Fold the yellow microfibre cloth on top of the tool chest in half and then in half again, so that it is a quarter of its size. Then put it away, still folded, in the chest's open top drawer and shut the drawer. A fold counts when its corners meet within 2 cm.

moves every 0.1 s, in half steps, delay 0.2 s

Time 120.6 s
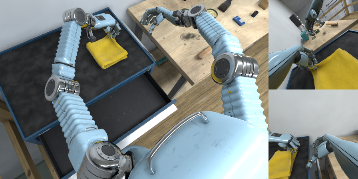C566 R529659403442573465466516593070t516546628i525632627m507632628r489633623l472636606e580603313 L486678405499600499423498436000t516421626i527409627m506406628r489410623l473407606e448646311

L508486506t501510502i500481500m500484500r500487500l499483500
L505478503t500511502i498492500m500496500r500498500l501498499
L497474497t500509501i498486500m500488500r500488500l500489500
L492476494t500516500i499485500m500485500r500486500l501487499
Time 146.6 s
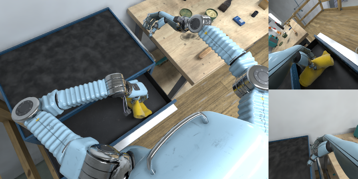C566 R531659398439573469472516595055t517554628i525625628m507625627r489625623l472628606e606617310 L516691319470594483418465454005t515420626i525400627m506397627r489404623l472402606e428648289

L468536485493500512500
L468536483
L469534480
L472528483
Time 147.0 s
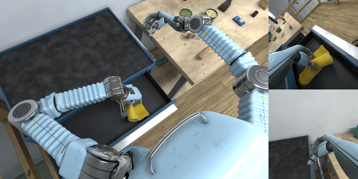C566 R531659398439573469472516595055t517554628i525625628m507625627r489625623l472628606e606617310 L508699316462590478422456456005t515420626i525400627m506397627r489404623l472402606e426648287

L479524487
L485518492
L489512493e495504485
hold
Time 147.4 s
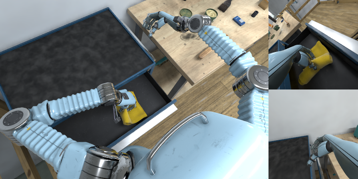C566 R531659398439573469472516595055t517554628i525625628m507625627r489625623l472628606e606617310 L503705313462590478422456456005t515420626i525400627m506397627r489404623l472402606e421646279

hold
hold
hold
L494494495
L491490492t503484493i498511497m500506498r500498500l500498500
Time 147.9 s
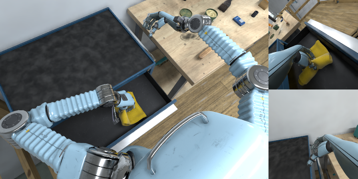C566 R531659398439573469472516595055t517554628i525625628m507625627r489625623l472628606e606617310 L502706312462590478422456456005t515420626i525400627m506397627r489404623l472402606e420647277

L489488491t501504501i499495500m500494500r500488500l500487501
L487484491500500500500t501521502i499480500m500483500r500479501l500482501
L488482495501500498500t502521502i499478500m500482500r500481501l499478500
L492480494504500493500t502517500i499482499m500485500r500486499l500485499
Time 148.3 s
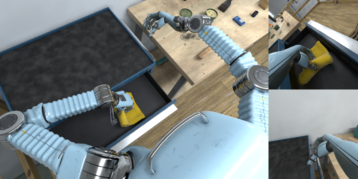C566 R531659398439573469472516595055t517554628i525625628m507625627r489625623l472628606e606617310 L500704311462590478422456456012t515423627i525396627m506393627r489396623l472394607e419644276

L494472495508500485500t500509500i500494500m500494500r500492499l500491499e480468462
L499464496511502480500t499503500i501500500m500499500e488524433
L500468500511502480500e517616405
L490476501509498483500t500498498i500501500m500501500e510576415
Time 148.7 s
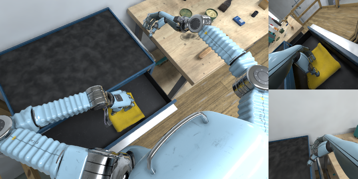C566 R531659398439573469472516595055t517554628i525625628m507625627r489625623l472628606e606617310 L499699310470594483418465454053t516446630i524376627m506376627r489378623l472375607e415637270

L489484499507498488500e485480457
L498492499504500493500e486462490
Le496484499
hold
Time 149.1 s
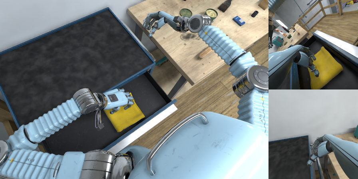C566 R531659398439573469472516595055t517554628i525625628m507625627r489625623l472628606e605617310 L498694310482598489415479452050t516444628i525377627m506377627r489377623l472374607e414647255

L500500500
Rt503501500i500503500
Rt528513498i501517499m500510502r500505501l500501500
Rt551539481i503552487m500542503r499526501l498508499
Rt551558459i503562474m499576482r496553492l492523494
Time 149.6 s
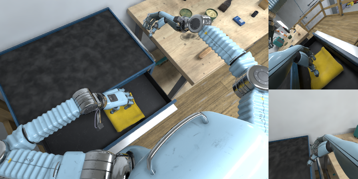C566 R531659398439573469472516595055t517554628i525626628m507625627r489625623l472628606e606617310 L498694311482598489415479452050t516444628i525377627m506377627r489377623l472374607e414645254

Rt520565443i503554463m498572467r493565473l487535483
Rt496547452i501527474m498544466r493546472l487535475
Rt481527473i501512485m499517481r496521480l492519483
Rt489509493i500501499m499502496r498508489l497508490
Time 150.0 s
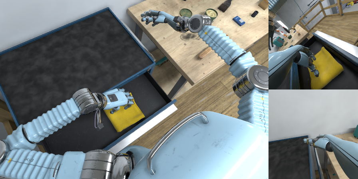C566 R531659398439573469472516595067t578612588i528692603m506700614r485680615l464652600e606617310 L498694311482598489415479452050t516444628i525377627m506377627r489377623l472374607e414645254

Rt494500505i501492511m500474526r500497504l499502496
Rt493492515i502481524m500410542r503444537l502482518
Rt485487519i503475527m501362500r508378523l513423531
Rt476485515i502474524m501384446r509372467l522391495
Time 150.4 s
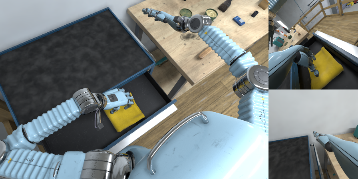C566 R531659398439573469472516595050t561637565i529700594m505708605r481702594l456673581e606617310 L498694311482598489415479452050t516444628i525377627m506377627r489377623l472374607e414645254

Rt482490508m501443439r506421431l517414456
Rt489494503i500491507l511464448
Rt496496502m500498491l503495474
Rt498498499m500500493r500499496
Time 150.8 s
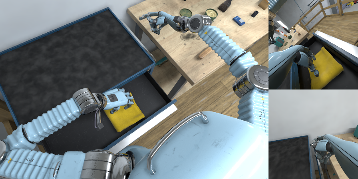C566 R531659398439573469472517595000t538622584i532670624m506564581r490561582l476563583e606617310 L498694311482598489415479452050t516444628i525377627m506377627r489377623l472374607e414645254

R501500491501498498500r500500499l501500497 Lt500490499i500511500m500511500r500510500l500510499
R506500477505494494500t500500501 Lt500488499i500512500m500512500r500512500l500511499
R510500459510486491500 Lt500498500i500501500m500502500r500506500l500505500
R517500438512480486500 Lt500495500i500502500m500501500r500504500l500504500
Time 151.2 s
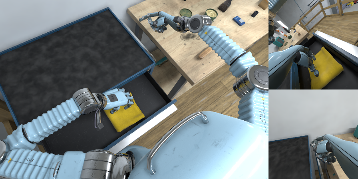C566 R531659397440573469472516594000t534619584i532667627m506563569r491558563l479558557e606617310 L498694311482598489415479452045t516442628i525380627m506380627r489379623l472377606e414645254

R519500427516476483500 Lt500497499i500504500m500503500
R518500423516476483500 Lt500494499m500504499
R516502424515476481500 Lt501485497i499511498m500508499
R516504424515474481500 Lt500499500i500501500m500502500
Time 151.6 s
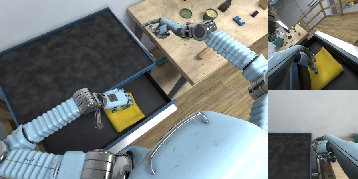C566 R535660385452582470461510591000t534619586i532667627m506563569r491558563l479558557e618613305 L498694311482598489415479452030t516433627i525387627m506387627r489388623l472386606e414645254

R514504424515474481500
R513508427515474481500e534478473 Lt500507501
R511512426514474483500e530480474
R506518425514476483500 Li500499500m500499500
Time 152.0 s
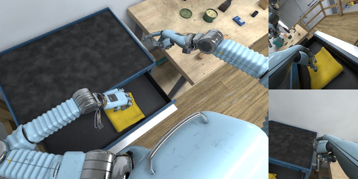C566 R539661369469592474446506584000t534619586i532667627m506563569r491558563l479558557e628608298 L498694311482598489415479452020t516428626i525392627m506391627r489389623l472387606e414645254

R501528420512480484500 Lt500501500
R495540416509484487500
R491550417507486489500 L499504498
R486558421507486489500 L501510498501500502500
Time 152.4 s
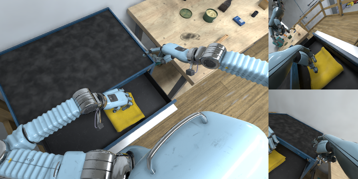C566 R541666352486597481433505574000t534619586i532667627m506563569r491558563l479558557e635604292 L498694311482598489415479452025t516432626i525390627m506390627r489389623l472387606e414645254

R480564429507486489500 L501520498
R479572439506488492500 L499528498
R480578454505490494500 L499534498
R480586470 L499538498502498501500
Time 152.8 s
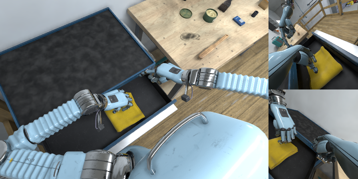C566 R539678335495599487426506567000t534619586i532667627m506563569r491558563l479558557e637610290 L498696310482598489415479452025t516432626i525390627m506390627r489389623l472387606e414646254

R485584484 L499534498
R489570493 L499528498
R493554496 L498522499
R495540497 L500514500
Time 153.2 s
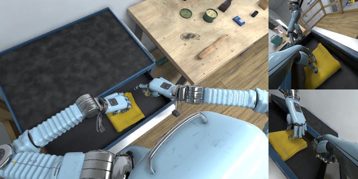C566 R535697328499599488423506564000t534619586i532667627m506563569r491558563l479558557e635627292 L498704310481598490415479451025t516432626i525390627m506390627r489389623l472387606e415651251

R498526499 L500508500
L500504500
R500502500
hold
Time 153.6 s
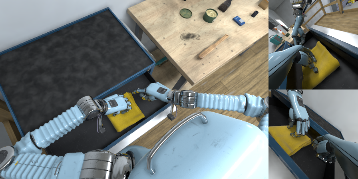C566 R533706328498599488423506564000t534619586i532667627m506563569r491558563l479558557e633635291 L498708310481598490415479451025t516432626i525390627m506390627r489389623l472387606e416652250

hold
R498502499
R494508500
R492512502 Lm500500501
R496512501
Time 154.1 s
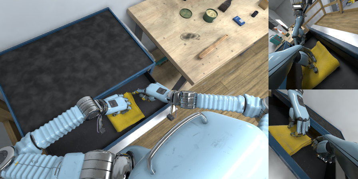C566 R533707328498599488423506564000t534619586i532667627m506563569r491558563l479558557e633636291 L498708310481598490415479451025t516432626i525390627m506390627r489389623l472387606e416652250

R498508501
hold
R500502500
R500502500
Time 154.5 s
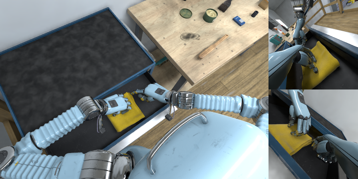C566 R532709328498599488423506564000t534619586i532667627m506563569r491558563l479558557e632638292 L498708310481598490415479451025t516432626i525390627m506390628r489389623l472387606e416652250

R500502500
R499502498
R499502498
Lm500500499
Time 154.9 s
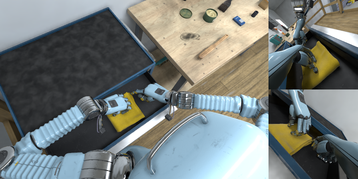C566 R532710328498599488423506564000t534619586i532667627m506563569r491558563l479558557e632638292 L498708310481598490415479451025t516432626i525390627m506390628r489389623l472387606e416652250

hold
Li501500501
hold
R498502501
R498506501
R498510501
R498508501 Li499500500m500499501
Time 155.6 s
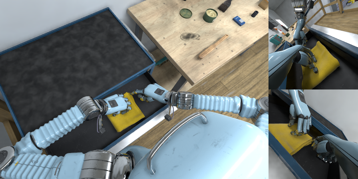C566 R532710328498599488423506564000t534619586i532667627m506563569r491558563l479558557e632639292 L498708310481598490415479451025t516432626i526390628m506390627r489389623l472387606e416652250

R498506501 Li499500499
Ri500499500
R500504500
R500502500
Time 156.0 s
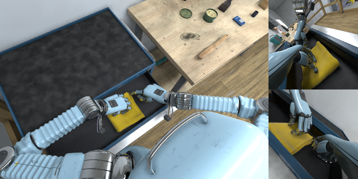C566 R531712328498599489423506564000t534619586i532668627m506563569r491558563l479558557e631640292 L498708310481598490415479451025t516432626i525390627m506390627r489389623l472387606e416652250

Ri499499501
R500502500
R499502502
R497502503i500499501
R495502506
R494500506
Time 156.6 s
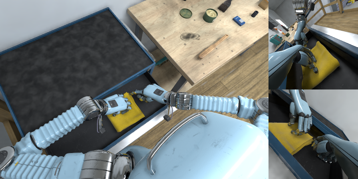C566 R531712328498599489423506564000t534619586i532667627m506563569r491558563l479558557e631641292 L498708310481598490415479451026t516432626i525390627m506390627r489389623l472387606e416652250

R494500506i499498501 Lm500501500
R495502506
R497502503
R497500503 Li501499501
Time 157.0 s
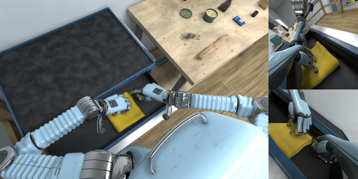C566 R530712330498599489423506564000t534619586i532667627m506563569r491558563l479558557e629640293 L498708310481598490415479451025t516432626i525390627m506390627r489389623l472387606e416652250

hold
Ri500501500 Lm500499500
hold
hold
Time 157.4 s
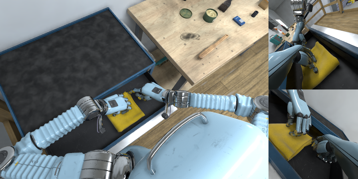C566 R529712330498599489423506564000t534619586i532666628m506563569r491558563l479558557e629640293 L498708310481598490415479451025t516432626i525390628m506391627r489389623l472387606e416652250

L500504500
R500502500 L500506500i499500500
L500506500
Li499501499
R498502501 L499504498
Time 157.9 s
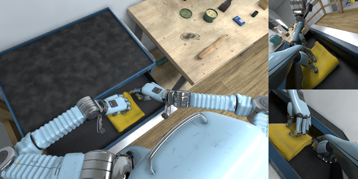C566 R529712330498599489423506564000t534619586i532667627m506563569r491558563l479558557e629640293 L498709310481598490415479451026t516432626i525390628m506390627r489389623l472387606e416653250

R496502501
R494502500
R492502500i499499500
R492502500 Li501500500
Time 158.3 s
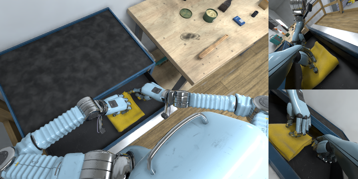C566 R528712330498599489423506564000t534619586i532667627m506563569r491558563l479558557e628641293 L498709310481598491415479451025t516432626i524391627m506390627r489389623l472387606e416653250

R494502500 Li501500501m501499500
hold
hold
R499496498
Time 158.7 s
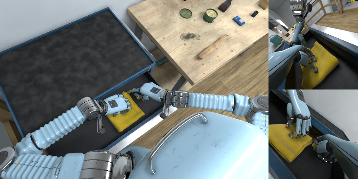C566 R527712331498599489423506564000t534619586i531667627m506563569r491558563l479558557e627641294 L498709310481598491415479451025t516432626i525390627m507390627r489389623l472387606e416653250

R499490498 Lm500499501
R502486501i501500500
R506482505 Lm499499501
R509482508
R511484507 Li499499500
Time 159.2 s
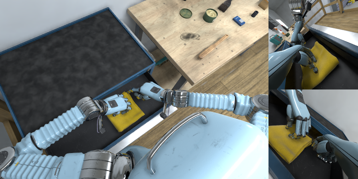C566 R527710330498599489423506564000t534619586i531666627m506563569r491558563l479558557e628640294 L498709310481598491415479451025t516432626i525390628m507390627r489389623l472387606e416653250

R507492504
hold
hold
R505478496 L500502500
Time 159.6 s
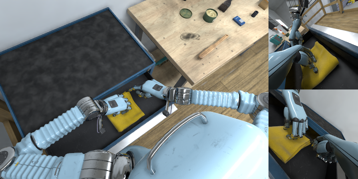C566 R529707332498599489423506564000t534619586i532666627m506563569r491558563l479558557e629636295 L498709310482598490415479451025t516432626i524390627m506390627r489389623l472387606e416653250

R510454493502500501500 L500500500
R516432491504500505500
R519416486504498505500 L499500498i501500500
R526412477504496505500
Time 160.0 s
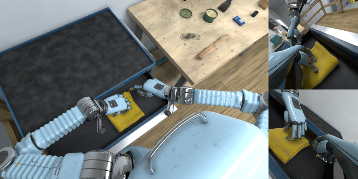C566 R530702331498599489423505564000t534619586i532666627m506563569r491558563l479558557e631633294 L498709310481598490415479451025t516432626i524390627m506390627r489389623l472387606e416653250

R534420469506496506500 L500502500m501499500
R537444464513496515500 L505502503
R536468460518492524500 L512500507
R537484457520490525500 L521500513500502500500
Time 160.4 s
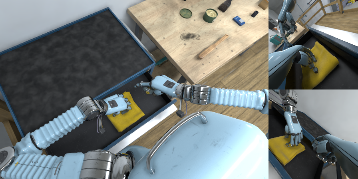C566 R536684327493600494422499563000t534619586i532666627m506563569r491558563l479558557e640621287 L498709310481598490415479451026t516432626i525390627m506390627r489389623l472387606e416653250

R540492454521490527500e552548390 L526500517
R542496452521492527500e547552379 L532500522501502502500
R545500451523492526500e535536383 L535500525501502502500m499499501
R545502449523490526500 L537500526500502500500
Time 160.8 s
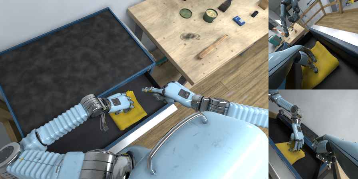C566 R543678318475596508421475556000t534619586i532666627m506563569r491558563l479558557e653627267 L502709312481598490415479452025t516432626i525391627m507390627r489389623l472387606e419656255

R545502449521490527500e517508405 L538500528i499499501
R545502449520492525500e510498422 L538502528500502500500
R544502453522492525500 L537500526500504500500
R536502460519492521500 L537500526i500499500m500498500
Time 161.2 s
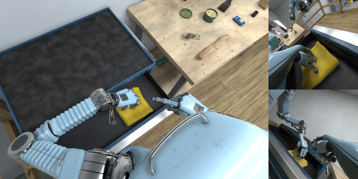C566 R552677307455587521425451544000t534619586i532666627m506563569r491558563l479558557e659632243 L510709318481598491414478453025t516432626i525390627m506390627r489389623l472387606e425663264

R527504467514494517500 L537500526500502500500
R522504476510496514500 L534500523
R516502485507498508500 L529502518500502500500
R508502491504498505500 L521502514m501499501
